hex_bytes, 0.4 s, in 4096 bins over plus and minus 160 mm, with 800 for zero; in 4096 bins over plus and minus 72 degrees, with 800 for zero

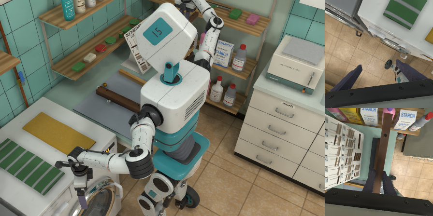R 185 1101 1853, 0 100 0, 86 0 -52, 24. L -278 1307 771, 0 100 -1, -9 1 100, 128. Base. Camera 2254, 3 71 71, 100 -5 0

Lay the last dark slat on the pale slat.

8037F7868800800800FFF800800800800800800000800800800
